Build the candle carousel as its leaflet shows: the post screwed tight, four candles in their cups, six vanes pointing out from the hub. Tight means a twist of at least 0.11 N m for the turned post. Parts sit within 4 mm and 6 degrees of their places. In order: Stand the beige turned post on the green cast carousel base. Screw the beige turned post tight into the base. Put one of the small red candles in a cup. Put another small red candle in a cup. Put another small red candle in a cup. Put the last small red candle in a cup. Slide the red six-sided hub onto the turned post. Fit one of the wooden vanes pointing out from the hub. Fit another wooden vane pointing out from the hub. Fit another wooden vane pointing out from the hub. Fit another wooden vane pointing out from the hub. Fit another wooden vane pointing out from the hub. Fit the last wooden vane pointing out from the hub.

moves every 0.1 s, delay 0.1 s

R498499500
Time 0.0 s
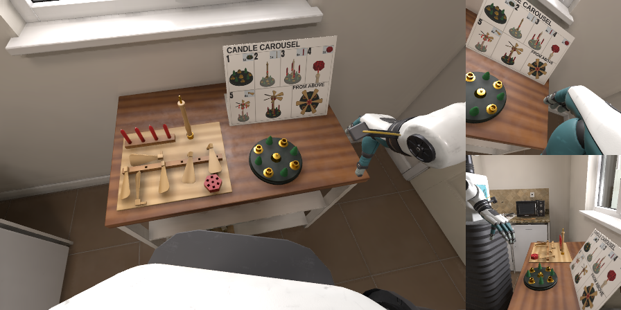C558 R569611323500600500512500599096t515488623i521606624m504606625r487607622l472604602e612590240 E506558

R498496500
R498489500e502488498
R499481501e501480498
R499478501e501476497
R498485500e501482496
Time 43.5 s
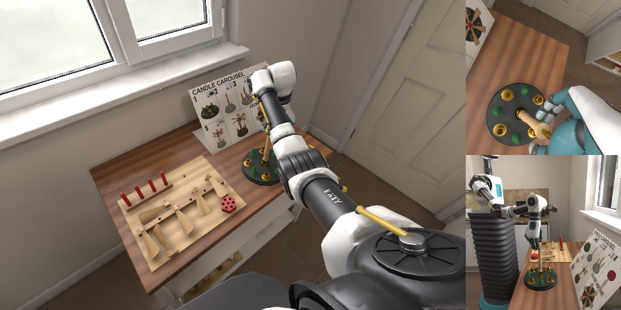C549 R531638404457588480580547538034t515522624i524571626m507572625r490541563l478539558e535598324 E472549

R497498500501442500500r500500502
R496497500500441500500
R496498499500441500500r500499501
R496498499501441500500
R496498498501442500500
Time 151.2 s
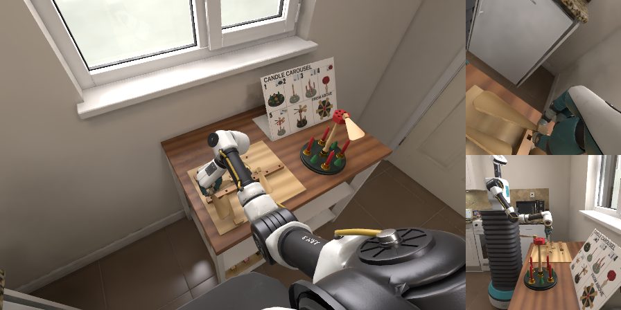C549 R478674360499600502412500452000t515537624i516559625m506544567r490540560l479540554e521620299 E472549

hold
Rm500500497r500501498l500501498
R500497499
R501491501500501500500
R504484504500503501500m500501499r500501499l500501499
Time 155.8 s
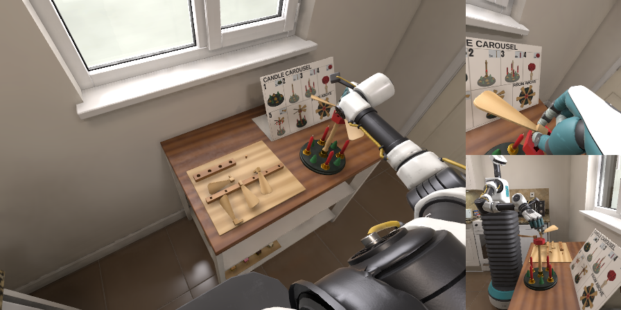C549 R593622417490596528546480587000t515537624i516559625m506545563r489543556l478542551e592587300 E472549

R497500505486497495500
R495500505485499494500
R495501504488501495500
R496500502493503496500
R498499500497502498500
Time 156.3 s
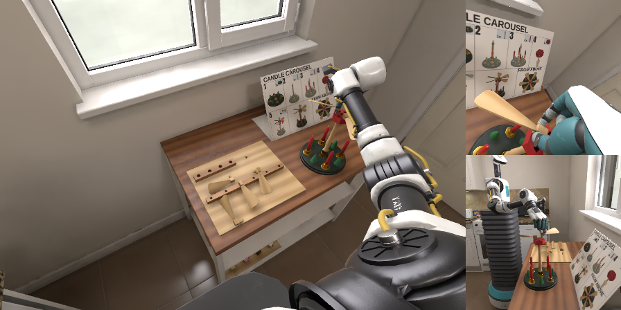C549 R593623418497600505542496590000t516537624i516559625m506545563r489543556l478542551e577591313 E472549

R500498498499501499500
R500498497
hold
hold
hold
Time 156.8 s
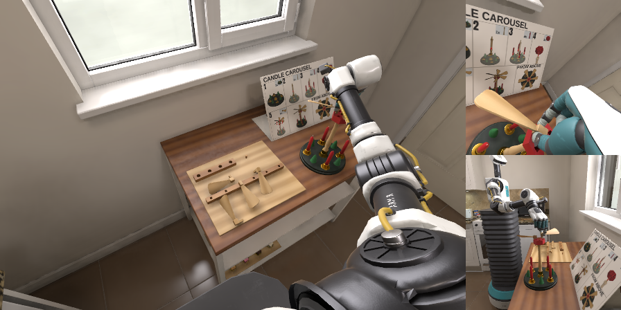C549 R592624418498600504544497590000t516537624i516559625m506545563r489543556l478542551e573591316 E472549

hold
R499497498
hold
hold
hold
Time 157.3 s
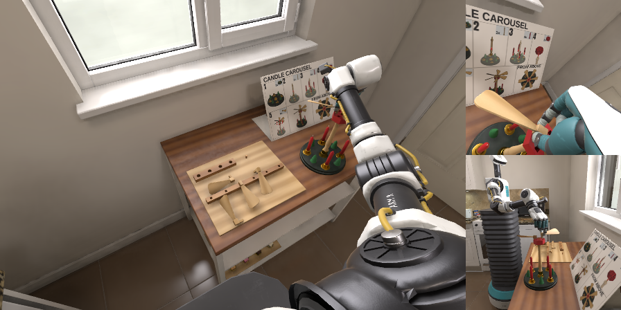C549 R592624418498600504544497590000t516537624i516559625m506545563r489543556l478542551e574591315 E472549

R499501498500498500500
R499504498500497501500
R499506498500496501500
R500506498500496501500
R500504498
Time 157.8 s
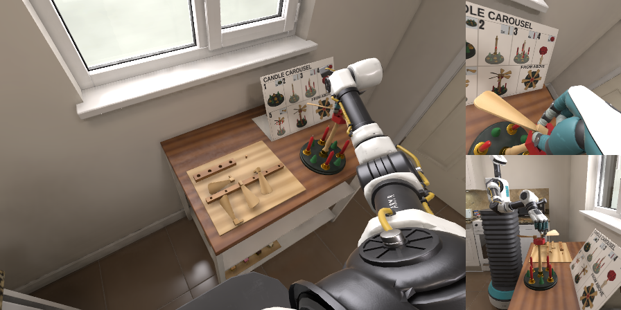C549 R592626418497600503540498592000t516537624i516559625m506545563r489543556l478542551e574592315 E472549

hold
hold
R499498498t501507498i501493498
Rt500502499i500498499
R499497498t500499500i500501500
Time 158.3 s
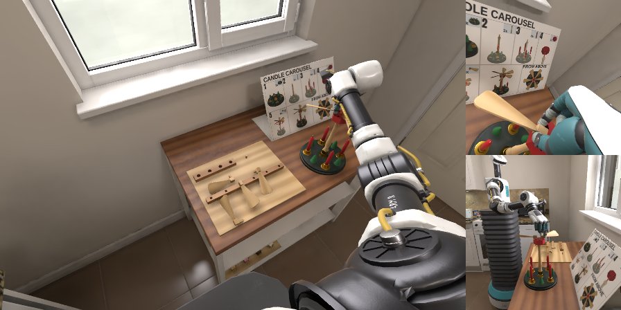C549 R592627418497600503539498592000t516537624i516559625m506545563r489543556l478542551e574592315 E472549

R499496498t500497500i500503500
R499491499t500497500i500503500
R497484499500499500500
R491471499501496499500t500497500i499500500m500500502r500499502l500499501
R484461498502492497500m500499507r500498506l501498505
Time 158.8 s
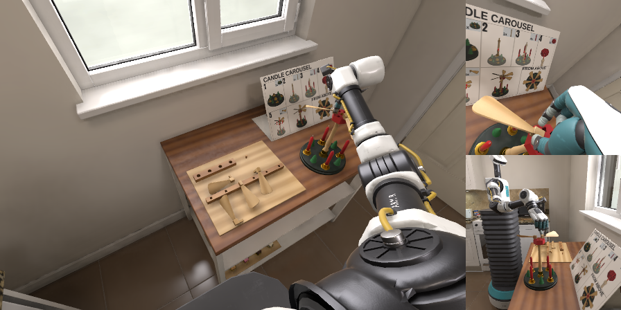C549 R591623418497600503538498593006t515533624i516563625m506545563r489543556l478542551e575591315 E472549

R474451496502486495500m500500506r500499504l501499504
R465446495502481494500m500498505r501497504l501498504
R462444495503479493500m500498504r501498504l501498503
R460446494503478493500m500499504
R458453491503476492500i500501500r500500502l500500502
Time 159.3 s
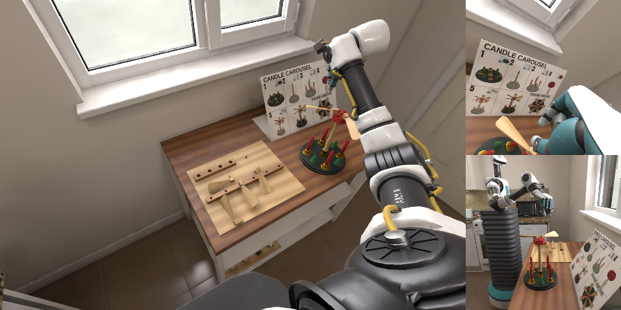C549 R577597418506599509509491599006t515531624i515562625m507542571r491539563l479538557e576587317 E472549

R455460487503472491500r500500502
R454473482504470491500m500501502l500500501
R455484477504469491500l500500501
R458493473504469490500i500499500r499501501
R459497472504469490500l500501501
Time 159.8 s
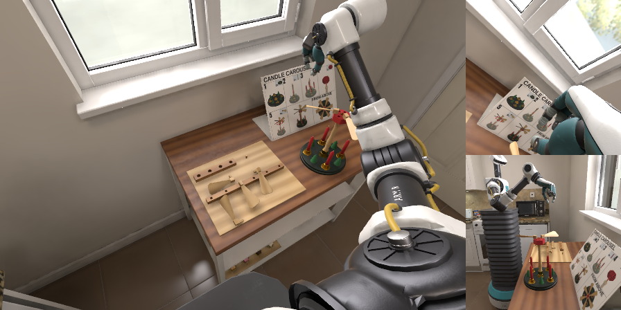C549 R554583410516597521457488589007t515531624i515563625m507543574r491539565l479538559e575586318 E472549

R459499472504470491500
R457499473503469491500
R457499473503469490500
R457500474504469490500
R458500473504469491500
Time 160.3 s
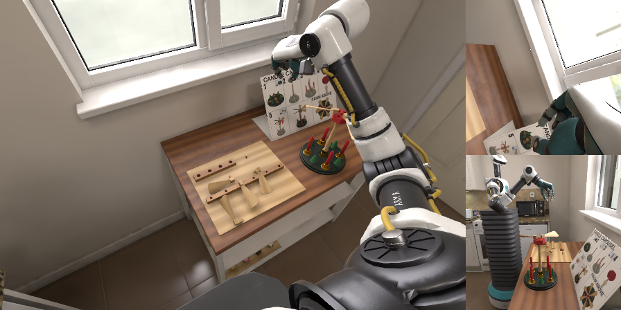C549 R533582397517591538415495552007t515531624i515563625m507543574r490540566l478539560e576589316 E472549

R458501472503469491500
R458503470503469490500
R459507470504470490500
R463522471504472491500
R469540474503475492500
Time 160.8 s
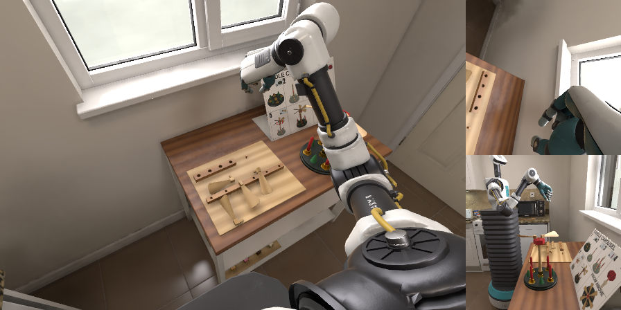C549 R512585383508585552401510500007t515531624i515563625m507543574r490540566l478539560e563597318 E472549

R477554477502481494500
R484558481501486496500
R488561482501489496500
R490561482501490496500
R490561481501490497500
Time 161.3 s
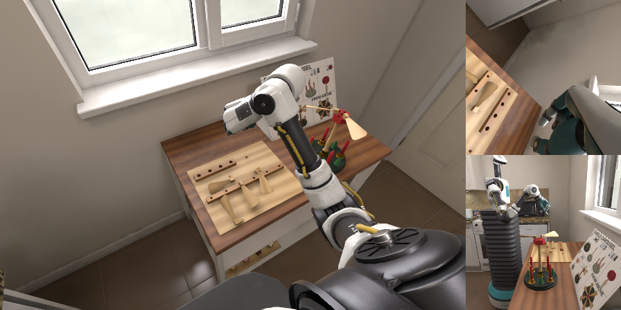C549 R502614374501583556406520471007t515531624i515563625m507543574r490540566l478539560e554614305 E472549

R490561481502490497500
R491560482502490496500
R491559483502490496500
R491560483501490497500
R491560483501490497500
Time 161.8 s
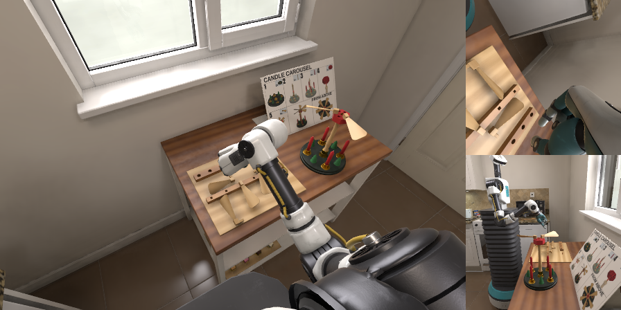C549 R497647365495582558415527455007t515531624i515563625m507543574r490540566l478539560e547627285 E472549

R491553485502491497500
R492545487502492497500
R494531491501494498500
R497518494500497499500
R499507498500499499500
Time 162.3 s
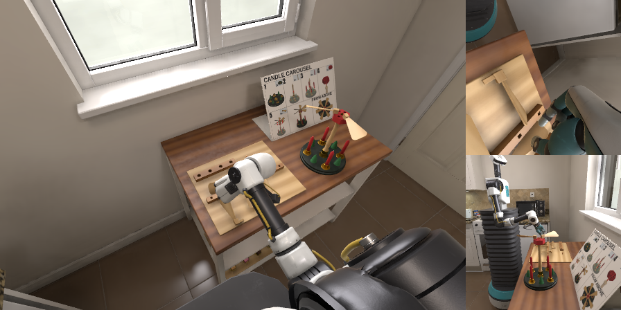C549 R493670359491581558423531444007t515531624i515563625m507543574r490540566l478539560e540631273 E472549

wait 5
R499499500
hold
R499499500
hold
hold
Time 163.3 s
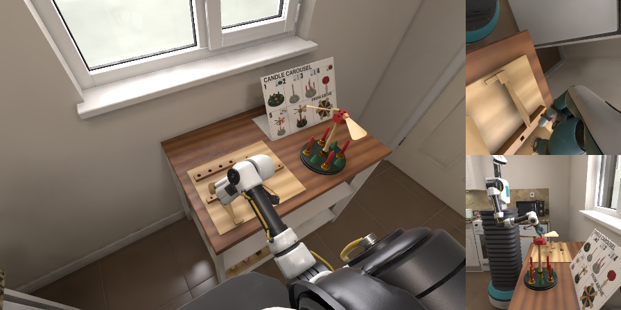C549 R493672359491581558423532444007t515531624i515563625m507543574r490540566l478539560e539631273 E472549

hold
R499504500t500495500i500505500
R500510500
R502516502
R504519504
R507516508
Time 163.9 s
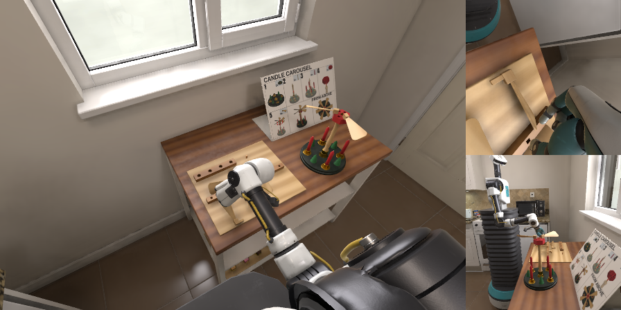C549 R494677360491581558423531444014t515527624i516567625m507544574r490540566l478539560e539631273 E472549

R510512511
R509510510
R506507507
R501497503
R499486499
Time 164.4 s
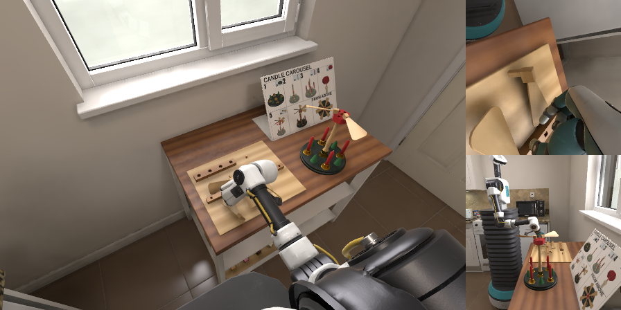C549 R498683364491581558423531444014t515527624i516567625m507544574r490540566l478539560e541630277 E472549

R501472492
R503464481
R506469463
R509483448
R510500446
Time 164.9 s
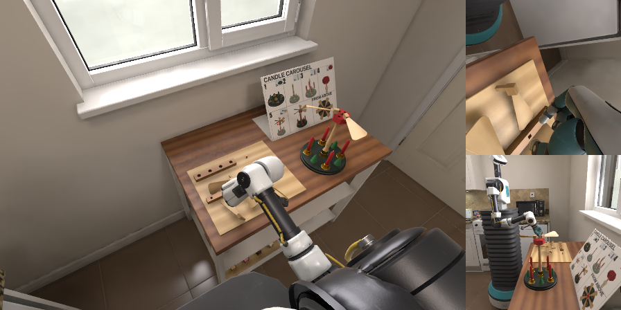C549 R500670354491581558423532444014t515527624i516567625m507544574r490540566l478539560e547631271 E472549

R509513455
R506517470
R502513484
R500507494
R499502498
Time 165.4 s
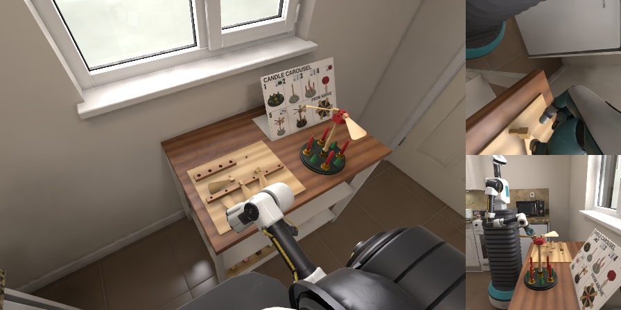C549 R503676337491581558423532444014t515527624i516567625m507544574r490540566l478539560e552631252 E472549

hold
hold
R499499500
hold
hold
R499500501
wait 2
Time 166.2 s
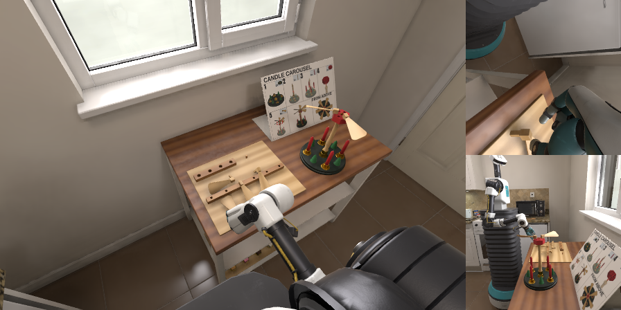C549 R503676337491581558423532444014t515526624i516567625m507544574r490540566l478539560e552631252 E472549

hold
R499504503501499500500
R499509506
R499512509
R499513510501500500500
R499512510
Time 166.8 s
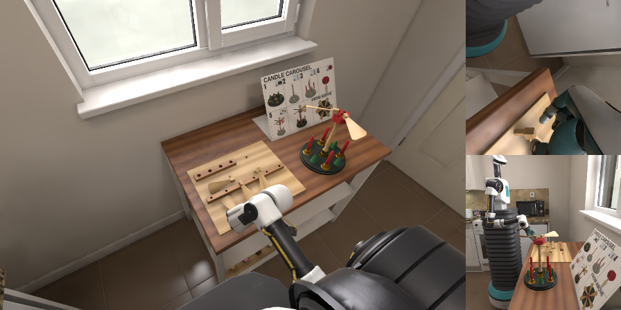C549 R503680339490580559424532444014t515527624i516567625m507544574r490540566l478539560e552631254 E472549

R498510508
hold
hold
R499499500
hold
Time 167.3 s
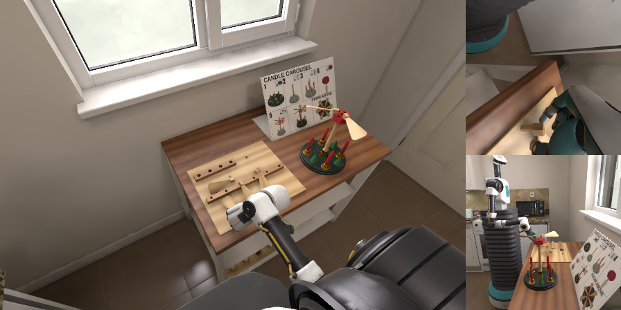C549 R503684342490580559424532444014t515527624i516567625m507544574r490540566l478539560e550631256 E472549

hold
Rt500505500i500495500
hold
Rt500505500i500495500
Rt500504500i500495500
Rt499504500i500495500
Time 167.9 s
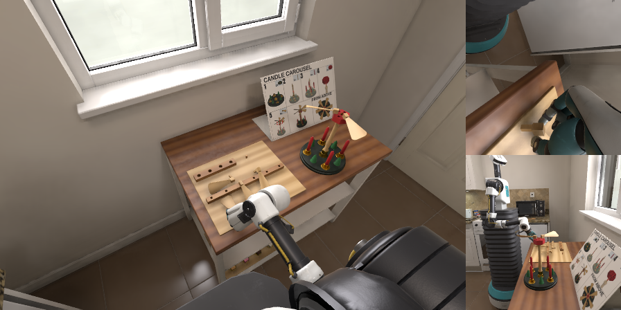C549 R503684343490580559424532444006t515532624i516562626m507544574r490540566l478539560e550631256 E472549

Rt500504500i501495500
Rt500504500i501494500
Rt500502499i500496499
Rt501506498i501493497m500500498r500500498l501500498
Rt501510497i501490496m500500497r500500497
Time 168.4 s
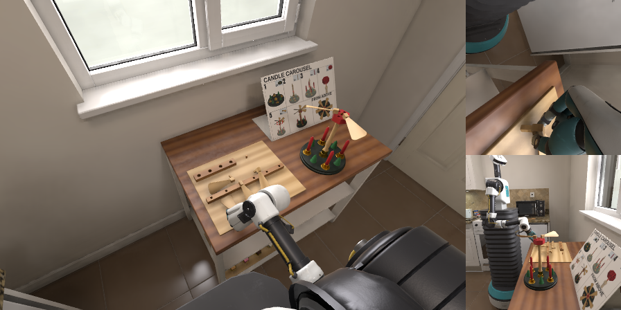C549 R503684343490580559424532444002t515534625i516558626m507544574r490540566l478539560e550631256 E472549

R499494500t501510497i501492497m500500497l501500497
R499486500t501511497i502491497m500500497r500500497
R499480500m500500497r500500497l501500498
R499478500m500500497l500500498
R499482500m500500497r500500497l500500498
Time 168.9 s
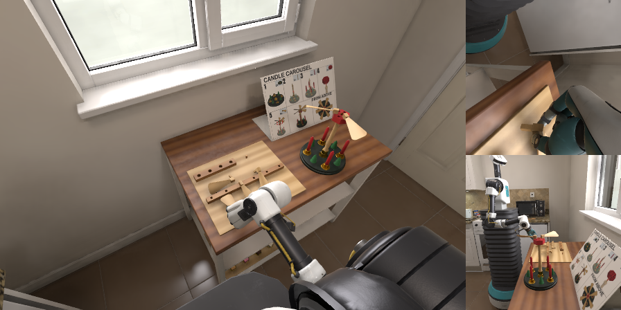C549 R503678343490580559424532444001t515535624i517557625m507544569r490540562l479539556e551631256 E472549

R499490500
Rm500500497r500501497l500501498
hold
Rm500500497r500501498l500501498
R500499501
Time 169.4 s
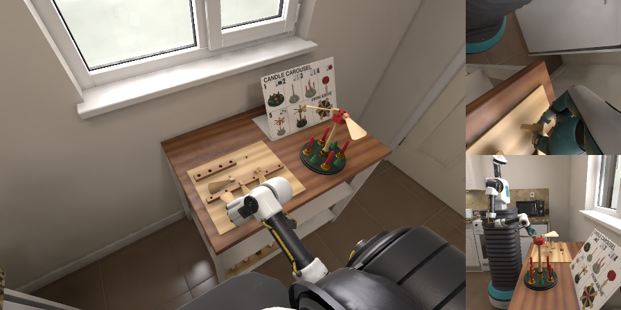C549 R503675343490580559424532444001t515535624i517557625m507544565r490541558l478540553e552631257 E472549

R502498505501501499500
R505496512502503499500m500501499r500501499l500501499
R511492524504507498500
R518488535506510497500
R523484544508512497500r500501499
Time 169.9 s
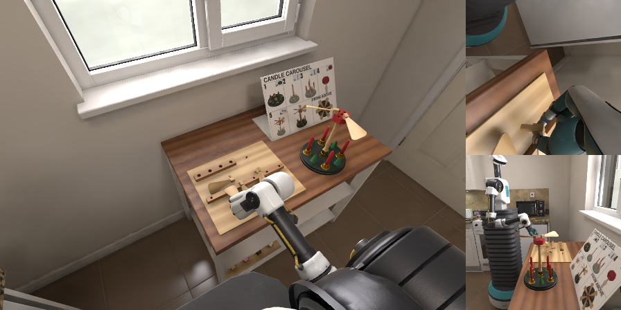C549 R507673350496578563421536451001t515535624i517557625m507545563r490542557l478542551e554630260 E472549

R526481549509514498500
R528478549509516499500
R528475548510517500500
R528472547510518502500
R528471545510518503500
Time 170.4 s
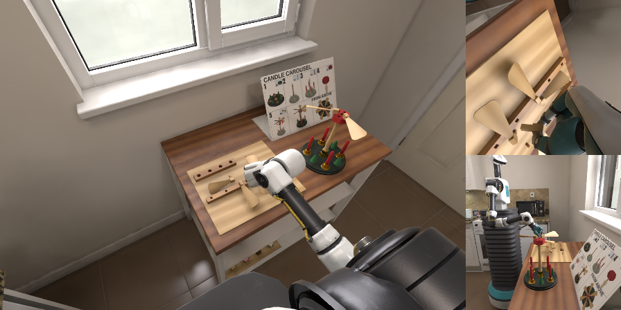C549 R522662375516567572412543480001t515535624i517557625m507545563r490543556l478542551e562626273 E472549

R530468545511517504500
R530466543511516504500
R529462540511515505500
R527460538512514506500t502510497
R527457536512513506500
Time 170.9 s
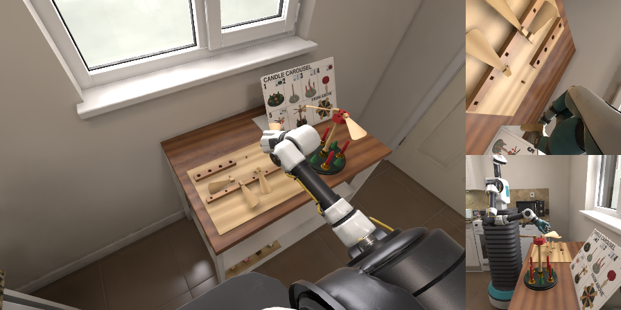C549 R539645398533556576408536514001t515535624i517557625m507545563r490543556l478542551e570618285 E472549

R527455535512513507500
R526453533513511507500
R526450531513510507500
R525447528513509508500
R525446526513508509500
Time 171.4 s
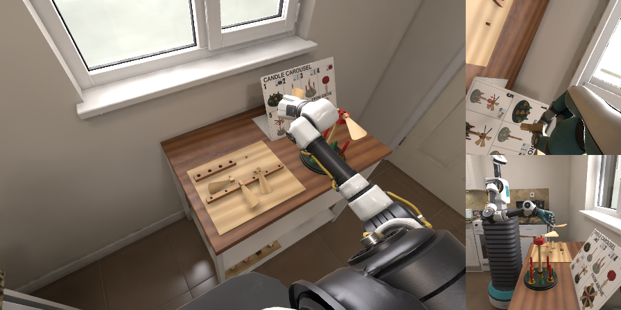C549 R554621416543544579410518539001t516535624i517557625m507545563r490543556l478542551e578608295 E472549

R525444524513507508500
R525446521512507508500
R529458516509508508500
R535477511506510507500
R540506504499512504500
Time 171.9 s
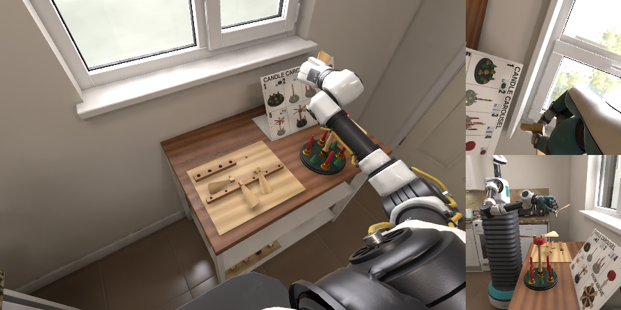C549 R569596427548536580415495553001t516535624i517557625m507545563r490543556l478542551e585597301 E472549

R544530497493513503500
R546540491490514502500
R545539489491515501500
R540534489492514501500
R533529490493512501500
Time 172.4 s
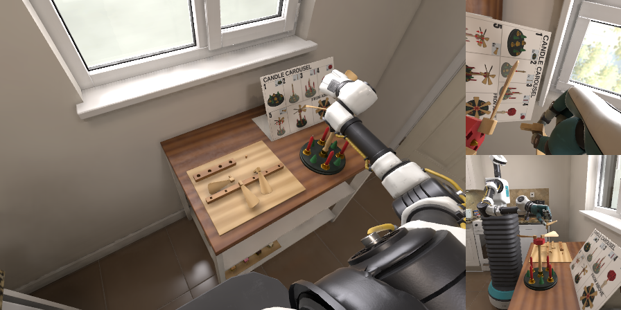C549 R592612424564547561431499572001t516535624i517557625m507545563r490543556l478542551e588594299 E472549

R523519492495508501500
R513511494497505500500
R506504496
R501500498499501500500
hold
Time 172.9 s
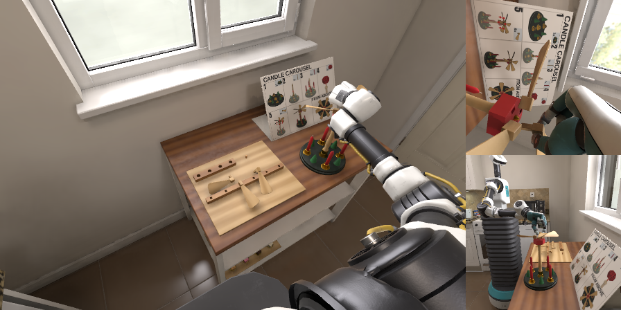C549 R602621421569551551439503579001t516535624i517557625m507545563r490543556l478542551e588595298 E472549

hold
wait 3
R499497498
hold
R499497498
hold
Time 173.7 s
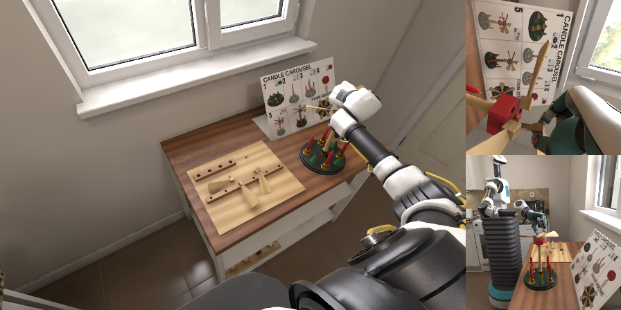C549 R602621421569552550439504579001t516535624i517557625m507545563r490543556l478542551e588595299 E472549

hold
hold
R499501498499499498500
R499504497498498496500
R498504498499498497500
R498502498
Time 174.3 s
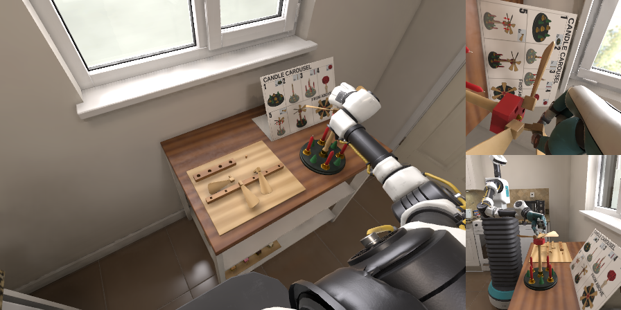C549 R602622420570551551438507578001t516535624i517557625m507545563r490543556l478542551e588595298 E472549

R498501498
R498501498
R497500499
R497499500500499501500
R499499499500497506500
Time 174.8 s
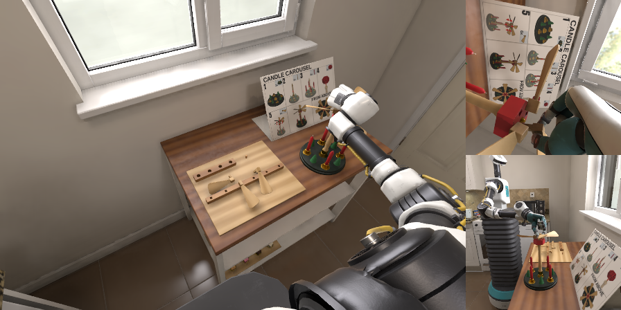C549 R601623420569550551438507578001t516535624i517557625m507545563r490543556l478542551e588596298 E472549

R502499498501496511500
R504498497501497515500
R505498498501500516500
R504498498501502513500
R502500498500503508500
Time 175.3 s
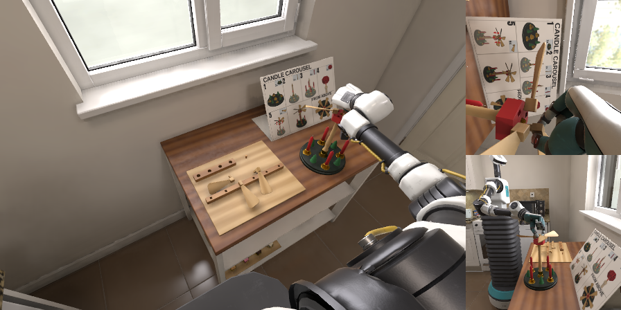C549 R602624420555563554435491576001t516535624i517557625m507545563r490543556l478542551e593590297 E472549

hold
hold
hold
R499501499500500501500
R499504499499500503500
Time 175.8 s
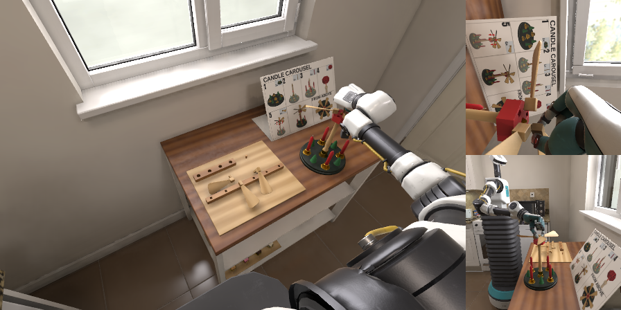C549 R603625420553566553437489577001t516535624i517557625m507545563r490543556l478542551e594589297 E472549

R500506499498500503500t502511496i500492497
R499506500498500503500
hold
hold
hold
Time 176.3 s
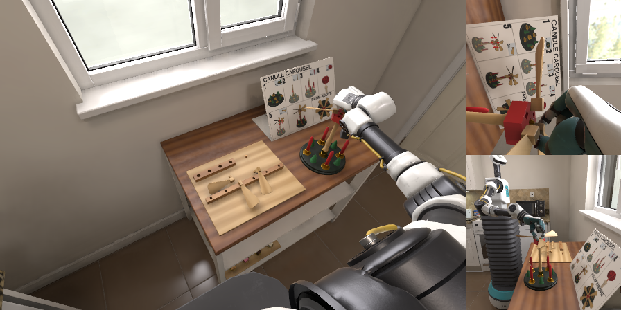C549 R603628421550569552438487577001t516536624i516558625m507545563r490543556l478542551e592591298 E472549

R499499498499497500500
R499499499499494499500
R499499499500492499500
R499499498500493500500
R499498498500495500500
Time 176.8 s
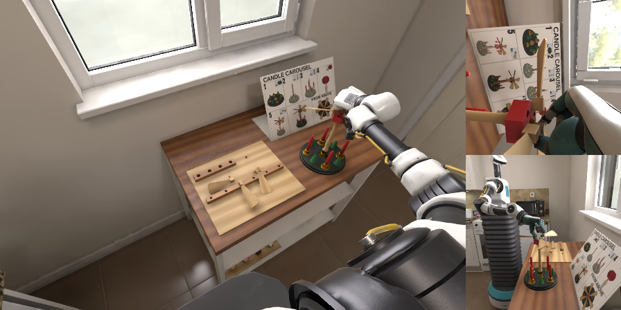C549 R603628421546569555431488572001t516536624i516558625m507545563r490543556l478542551e593589298 E472549

Rt502509498i501490497
hold
hold
hold
R499499498501498499500
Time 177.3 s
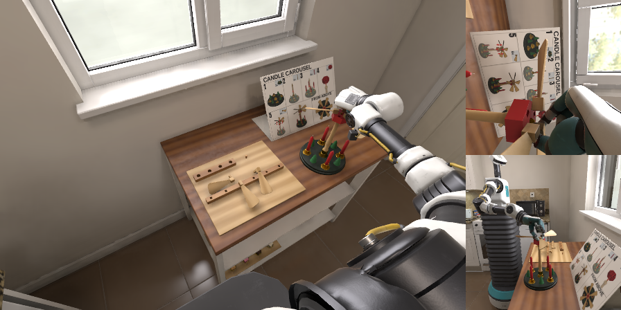C549 R603628421544569557429488570001t516536624i516558626m507545563r490543556l478542551e594587298 E472549

R499499498501495499500
R499499497501494499500
R499499497501494499500
hold
hold
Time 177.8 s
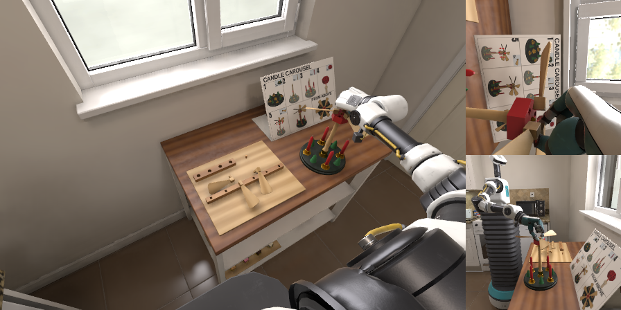C549 R603628421541568561424488563001t516536624i516558626m507545563r490543556l478542551e596584298 E472549

hold
R498498499500500500500t501504499i501495499
Rt500501500i500499500
Rt500498500i500502500
R498497498t500496500i499504500
R498491498
